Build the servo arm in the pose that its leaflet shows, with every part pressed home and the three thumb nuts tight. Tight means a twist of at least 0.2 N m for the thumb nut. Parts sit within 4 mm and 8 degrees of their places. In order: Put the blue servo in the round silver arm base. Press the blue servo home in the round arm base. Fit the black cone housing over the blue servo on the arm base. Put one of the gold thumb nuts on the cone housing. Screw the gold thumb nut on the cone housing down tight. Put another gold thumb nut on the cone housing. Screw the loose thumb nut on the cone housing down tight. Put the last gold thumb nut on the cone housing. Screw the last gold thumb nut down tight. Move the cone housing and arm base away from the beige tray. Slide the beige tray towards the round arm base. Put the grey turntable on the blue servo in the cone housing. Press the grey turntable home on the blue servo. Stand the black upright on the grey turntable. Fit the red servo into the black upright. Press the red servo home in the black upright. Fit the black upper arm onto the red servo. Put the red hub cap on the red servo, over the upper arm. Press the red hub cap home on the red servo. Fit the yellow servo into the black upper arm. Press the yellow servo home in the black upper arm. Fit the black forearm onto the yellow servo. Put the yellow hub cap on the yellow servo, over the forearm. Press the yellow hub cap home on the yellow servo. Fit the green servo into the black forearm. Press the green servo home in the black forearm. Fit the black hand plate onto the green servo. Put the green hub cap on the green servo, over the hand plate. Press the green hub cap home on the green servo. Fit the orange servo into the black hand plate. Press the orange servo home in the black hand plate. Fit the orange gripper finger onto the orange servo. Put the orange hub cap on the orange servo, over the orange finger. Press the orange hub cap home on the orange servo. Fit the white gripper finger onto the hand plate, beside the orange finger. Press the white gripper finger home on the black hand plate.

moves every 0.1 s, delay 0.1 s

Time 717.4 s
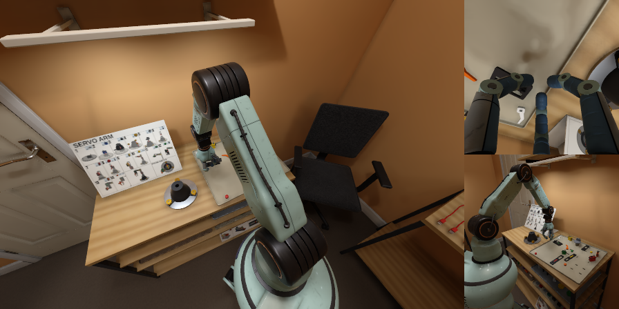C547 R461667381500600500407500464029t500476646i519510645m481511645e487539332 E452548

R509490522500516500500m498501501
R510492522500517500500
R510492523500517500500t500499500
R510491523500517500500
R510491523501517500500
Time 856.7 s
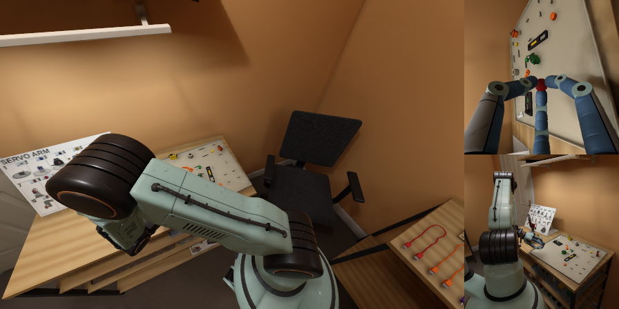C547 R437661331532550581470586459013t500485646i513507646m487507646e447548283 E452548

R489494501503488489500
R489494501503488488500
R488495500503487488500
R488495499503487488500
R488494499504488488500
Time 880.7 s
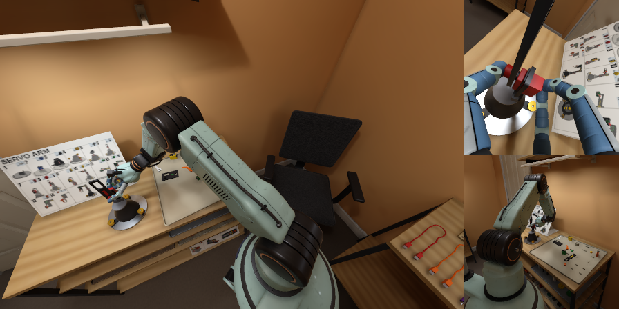C547 R364647334422550462458505591033t500439646i504504645m494504645e461553322 E452548

Ri475480470m526481470
hold
Ri476480472m525481471
Ri477480472m524481471
hold
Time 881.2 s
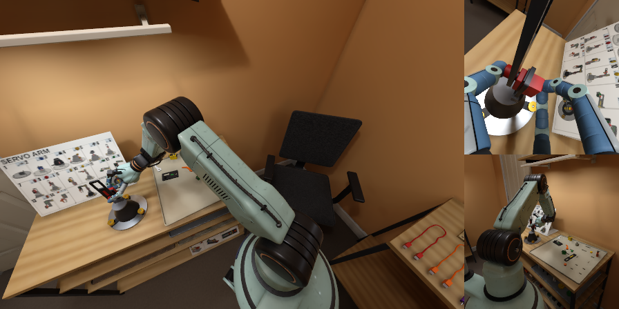C547 R364647334422550462458505591033t500439646i504504643m494504644e461553322 E452548

R500500500500500500500i477481473m524481472
Ri477481474
hold
Ri477481475
Rt500524499i488488487m513487486
Rt500504500i504498498m496498498
Rt500498500i509500500m491501500
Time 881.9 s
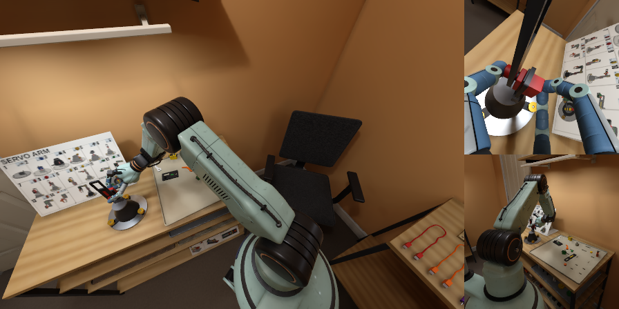C547 R364647334423550461457505590034t500439646i505505642m494505642e461553322 E452548

Rt500497500i510501501m489502501
Rt500494500i515505502m485506502
R500500500t500484500i537521504m465520504
Rt500481500i542525504m460524504
Rt500491501i532519502
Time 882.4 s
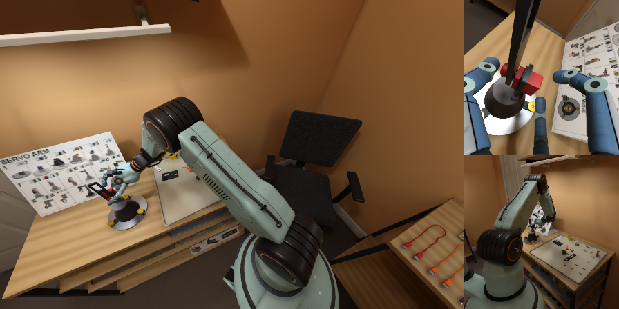C547 R364647334422550461458505591085t500424646i534517647m466517647e461553322 E452548

Rt500500501
Rt500507501i504503499m495503499
Rt500509500m499501499
Rt500510500
Rt500510500m501501500
Rt500509500i499501500
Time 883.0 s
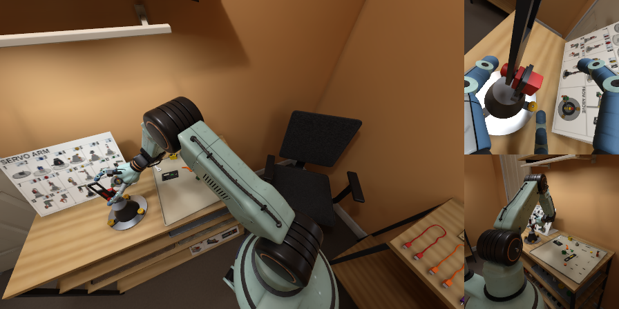C547 R364647334422550461458505591117t500428647i556531647m444531647e461553322 E452548

hold
hold
Ri499500500m501500500
hold
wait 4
R502499500502501500500
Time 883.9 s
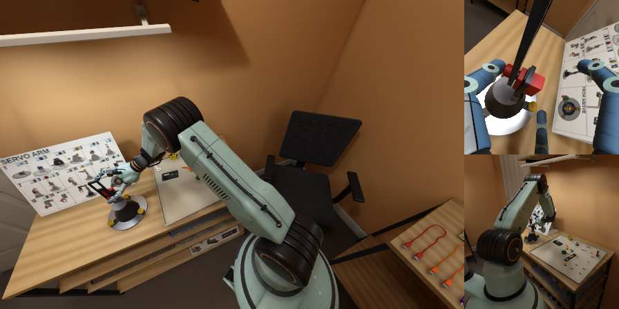C547 R364647334422550461458505591111t500437647i555532647m445532647e461553322 E452548

R505497500503502501500
R510493502t500502499
R515491505502500500500t500501500
R517489507501500500500
R516489507t500499500
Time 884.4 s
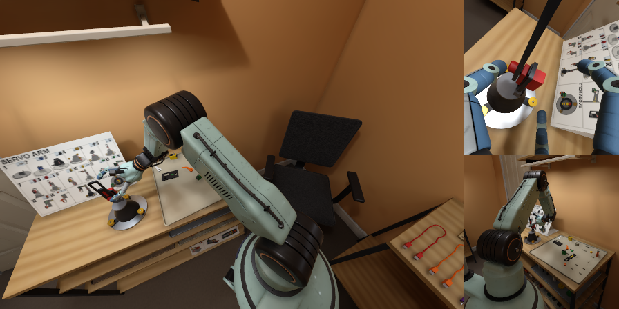C547 R368644335421551465460501591110t500438646i555532647m445532647e464548321 E452548

R510494504
hold
R500500500
hold
Rt500506500i495497500m505497500
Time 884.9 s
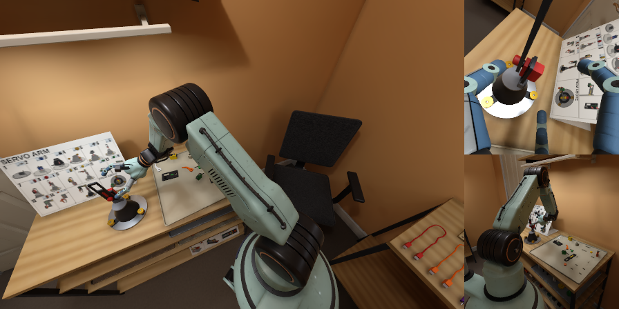C547 R373641337421550465460501592110t500437646i555532647m445532647e467545321 E452548

R505499502t500512500i490494500m510494500
R511498505i490494500m510494500
R521497509t500507500i490494500m510494500
R531496513i490494500m510494500
R539494516t500504500i490494500m510494500
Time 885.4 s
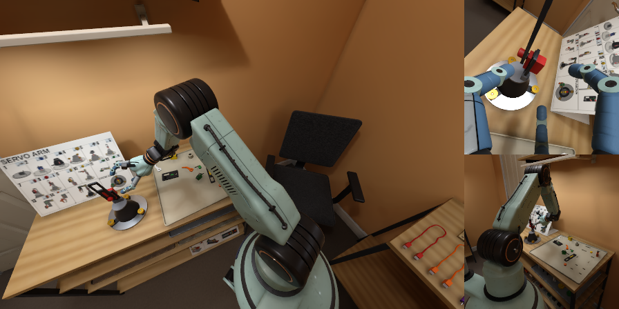C547 R380640340421550465460501592083t500449646i543524647m457525647e470543322 E452548

R543493519t500506500i490494500m510494500
R546494520t500511500i489494500m510494500
R546494519t500512500i495498500m504497500
R546494519t500512500i495498500m505497500
R545494519t500503500i494497499m506497499
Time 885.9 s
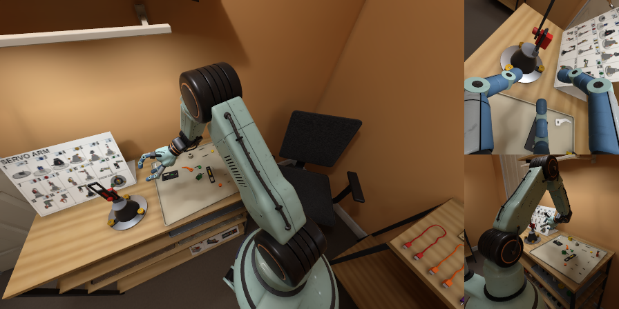C547 R404636350421550465460501592055t500463647i529517647m470517647e482537327 E452548

R542494518t500511496i481489493m519489493
R534495515t500504499i495497498m505497498
R524497511t500513496i489493495m512493495
R515498507t500497503i510505504m491505504
R507499503t500496503
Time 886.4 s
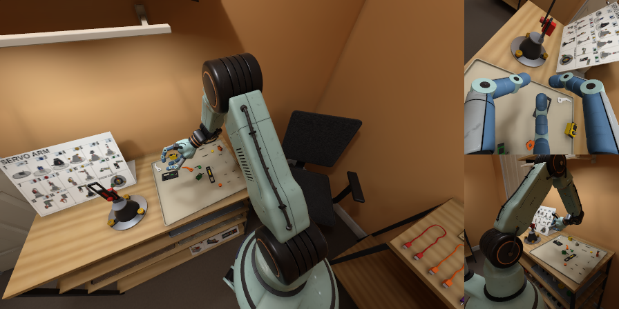C547 R422634358421550465460501592025t500476644i516509642m484509642e493534330 E452548

hold
Rt500498500
hold
R500500500m499501500
B501503500
B504508500
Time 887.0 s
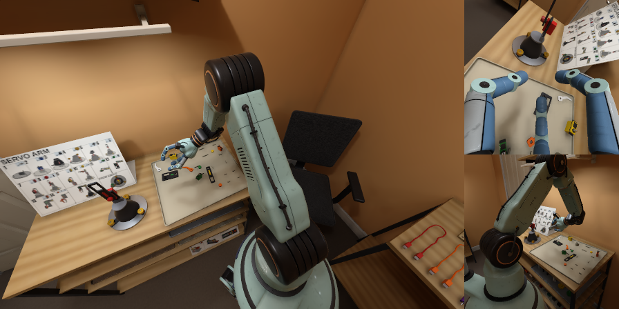C547 R423634358421550465460501592045t500469646i527515647m473515647e494534331 E452548

B507514500
B510520500
B512525500
B513529500
B514532500
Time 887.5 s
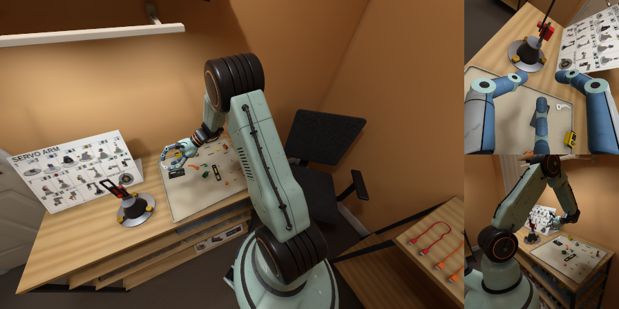C547 R423634358421550465460501592046t500469646i527515647m473516647e495534331 E452548

B516534500
B517535500
B517535500
B516534500
B515532500
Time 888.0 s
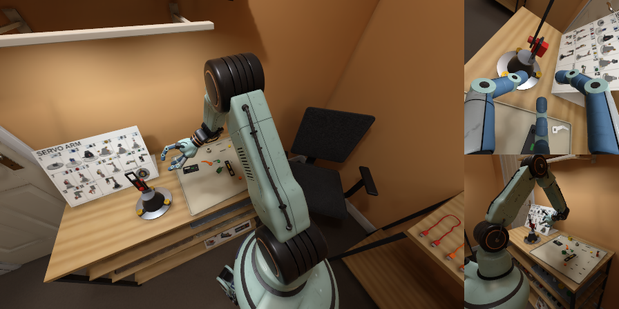C547 R423634358421550465460501592046t500469646i527515647m473516647e496534331 E452548

B513529500
B512525500
B510521500
B507516500
B504510500
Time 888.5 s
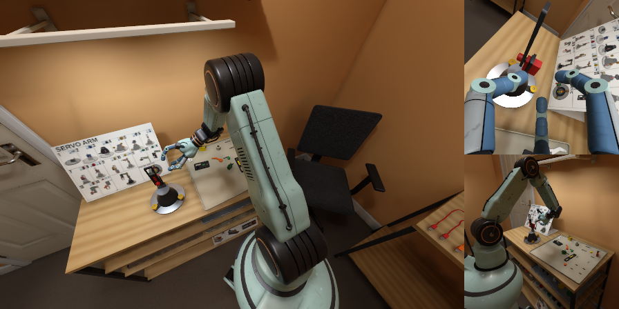C547 R423634358421550465460501592046t500469646i527515647m473516647e495534331 E452548

hold
hold
hold
hold
hold
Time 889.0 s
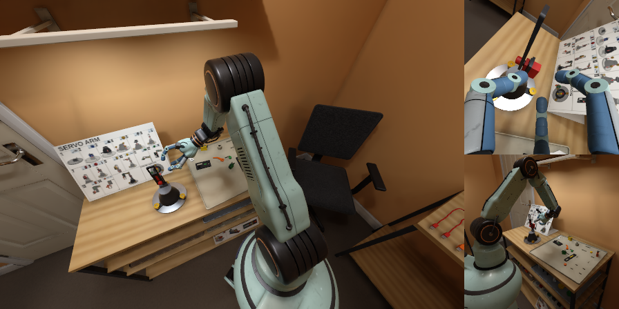C547 R423634358421550465460501592046t500469646i527515647m473516647e494534331 E452548

hold
hold
R501501502502499500500
R501501504504497500500
R502502507507495500500
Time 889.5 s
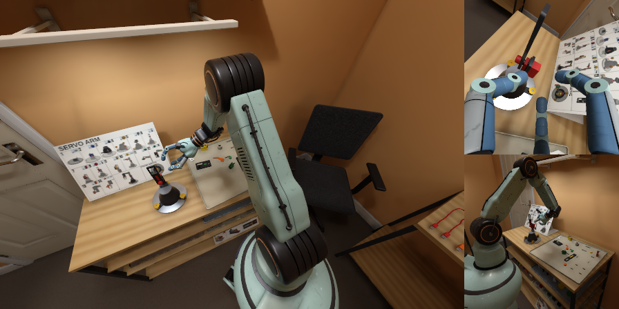C547 R423634359421551465459499591046t500469646i527515647m473516647e494534331 E452548

R503504510510493500500
R504505512512492500500
R504504513513490500500
R504504513514490500500
R504505514515490500500
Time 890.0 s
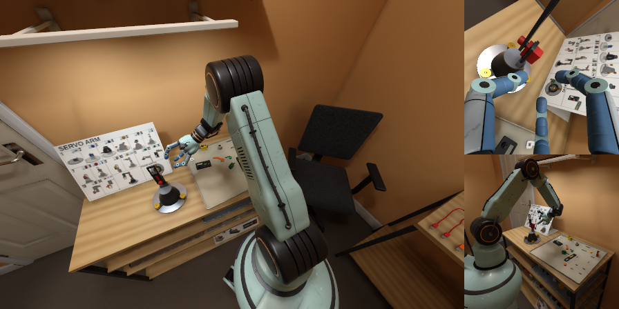C547 R425636364427558464445481581046t500469646i527515647m473516647e494535332 E452548

R505505514515490500500
R505505514515490499500
R504505514515490499500
R504506514514489500500
R504506514514489500500
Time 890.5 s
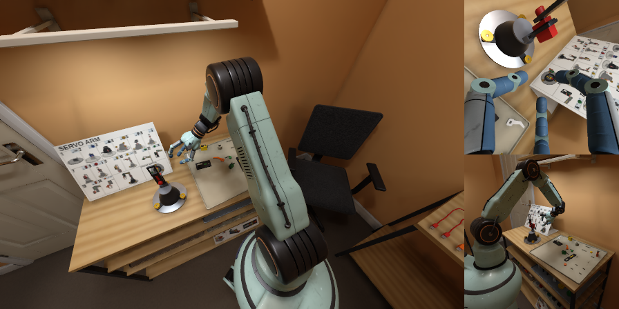C547 R428639372434568469431461561046t500469646i527515647m473516647e494536334 E452548

R504505514514489499500
R504504513513488499500
R504505514512487499500
R504506514511487498500
R504505513511487498500
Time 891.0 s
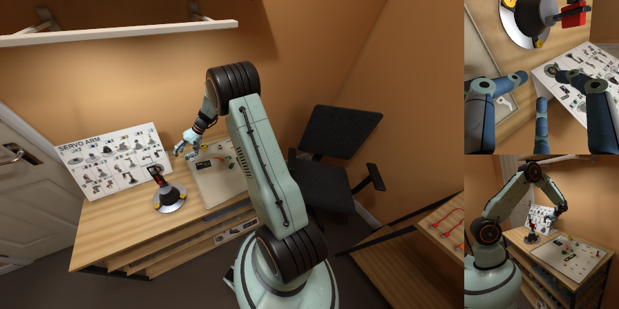C547 R431643380441576472420450532046t500469646i527515647m473516647e493539336 E452548

R504504513512487499500
R504505514512487499500
R504506514512487498500
R504506514512487498500
R504505514512487499500
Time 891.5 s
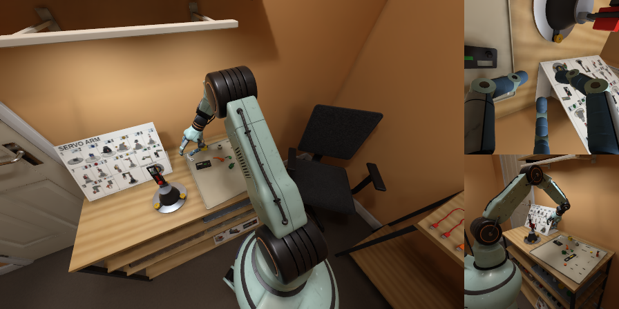C547 R433646388450583475414449500046t500469646i527515647m473516647e492542338 E452548

R505505513511487499500
R505505514510486498500
R504505514509485497500
R504505514509485497500
R504506513509485497500
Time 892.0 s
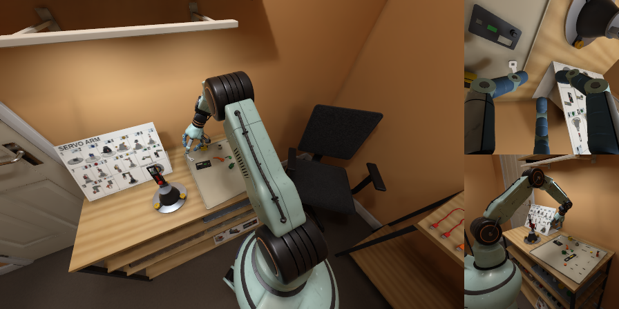C547 R436649395459589479417455467046t500469646i527515647m473516647e491546340 E452548

R504505513509485497500
R504505514508485497500
R504505514508485497500
R504506514509485497500
R504506514509484497500
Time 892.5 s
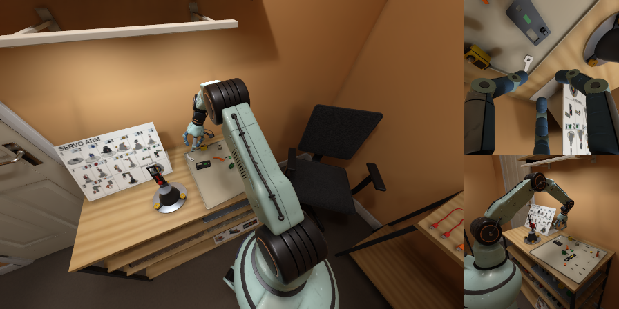C547 R439652403470594484430466438046t500469646i527515647m473516647e489551343 E452548

R504505513508485497500
R504505513507485497500
R504505514507484496500
R504506514506484496500
R504506513505484496500
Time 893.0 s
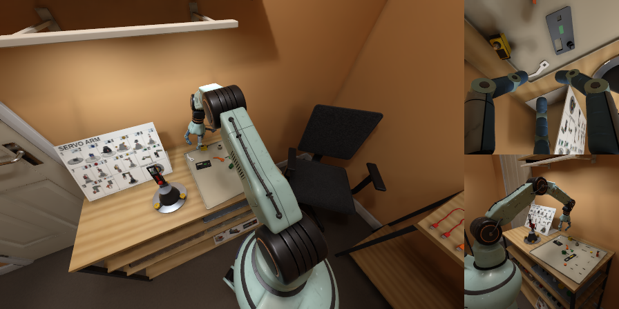C547 R442655411480597489451480415046t500469646i527515647m473516647e488556346 E452548

R504505513505484495500
R504506514505484495500
R504506514505484495500
R504506514505484495500
R504505513504483495500
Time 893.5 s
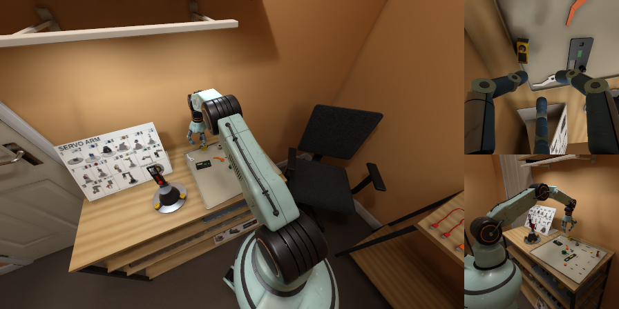C547 R444658419491599493478491403046t500469646i527515647m473516647e486565349 E452548

R503505513504484496500
R503505512504486496500
R503505511504487496500
R502503508503491498500
R502502504502494499500
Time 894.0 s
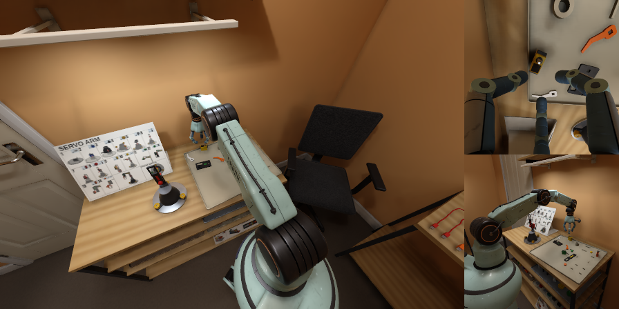C547 R446661425499600499505499400046t500469646i527515647m473516647e484573351 E452548

R502501502
R500500501
hold
hold
R500504500500499500500
R501508500
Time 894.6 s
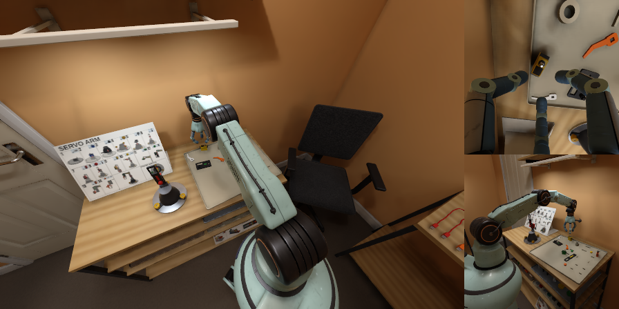C547 R447661426500600500509500400046t500469646i527515647m473516647e484574351 E452548

R501514500500498499500
R501518500500497499500
R501521500500497500500
R501521501500498500500
R501518500
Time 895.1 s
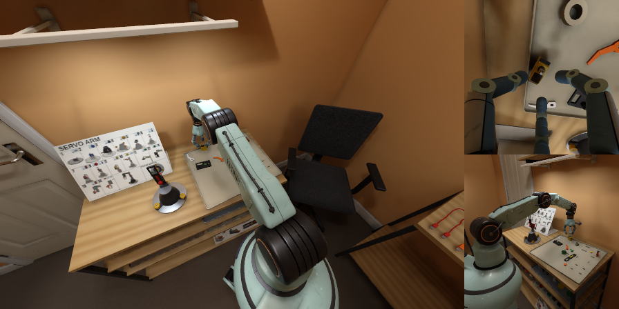C547 R447669426501600500513500401046t500469646i527515647m473516647e483579352 E452548

R500514500
R500510500
R500506500
R500503500
hold
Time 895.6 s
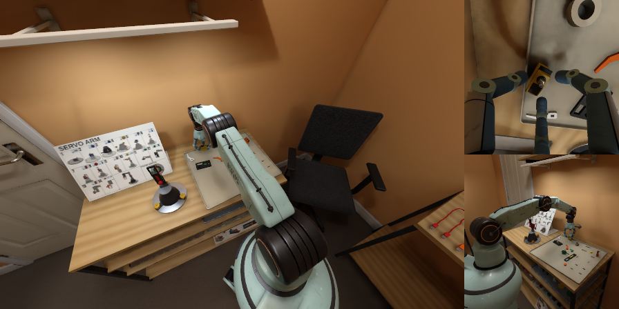C547 R447676426501600500514500401046t500469646i527515647m473516647e483583353 E452548

hold
Rt500505500i495497500m505497500
hold
R500500501t500505500i495497500m505497500
Rt500504500i495497500m505497500
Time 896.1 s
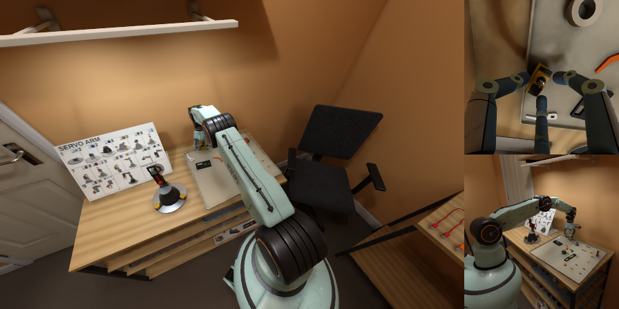C547 R447676426501600500514500401037t500474646i523513647m477513647e483583353 E452548

Rt500504500i495497500m505497500
Rt500504500i495497499m505497499
Rt500499500i494497499m505497499
Rt500499500i499500500m505497500
hold
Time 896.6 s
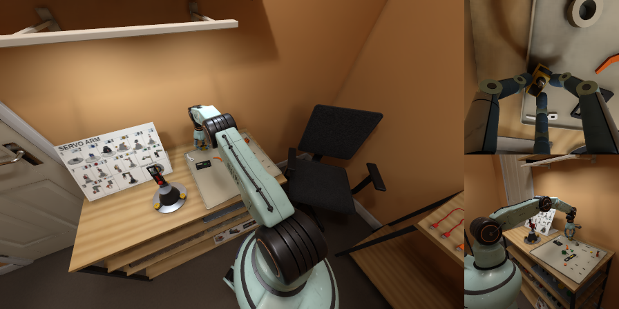C547 R447676426501600500514500401026t500476647i517510647m483510647e483584353 E452548

Rm505497500
Rt500504499i495497498m504497498
Rt500508497i491494496m507495495
Ri491494496m507495495
Rt500508497
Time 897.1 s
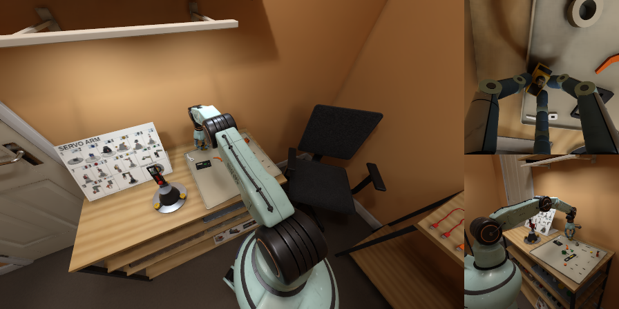C547 R447676426501600500514500401020t500476647i513508645m487509646e483584353 E452548

Ri496496498m504494497
hold
hold
Ri495496497m506495497
hold
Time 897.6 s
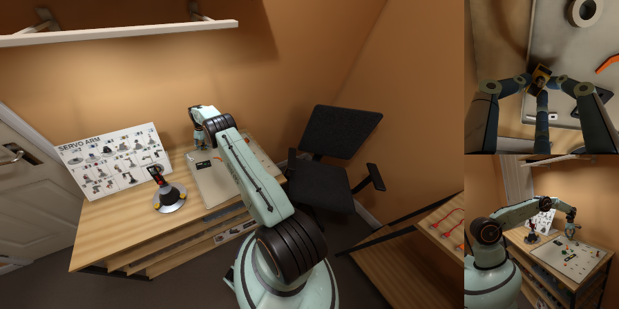C547 R447676426501600500514500401019t500477646i512508645m488508645e483584353 E452548

hold
R500498500
R500495500
R500490500
R500485500
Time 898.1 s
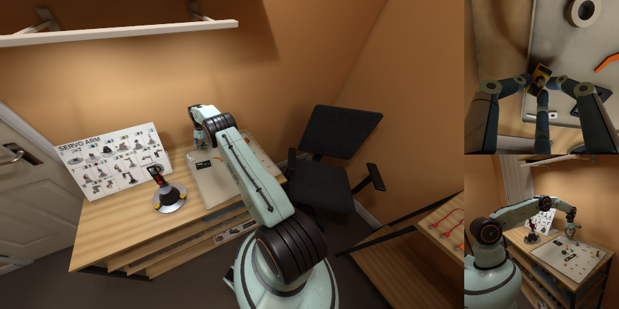C547 R447675426501600500514500401018t500477646i511508645m489509645e483583353 E452548

R500481500
R500480500
R500484500
R500489500
hold
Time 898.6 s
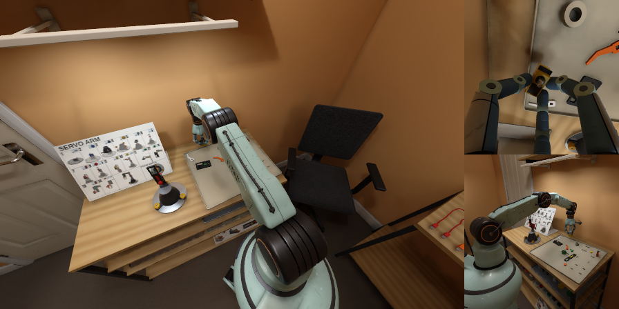C547 R447666426501600500514500401018t500477646i511508645m489509645e484577352 E452548

R500498500
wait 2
B500499500
B497495500
B492487500
R502500500 B488479500
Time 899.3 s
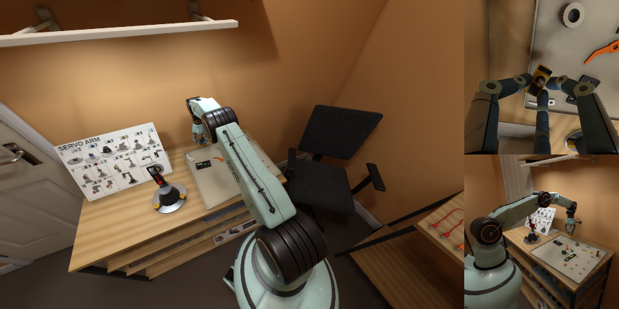C547 R448665426501600500514500401018t500477646i511508645m489509645e484577352 E452548

B487477500
Ri496495498m504494497 B489479500
B493487500
hold
hold
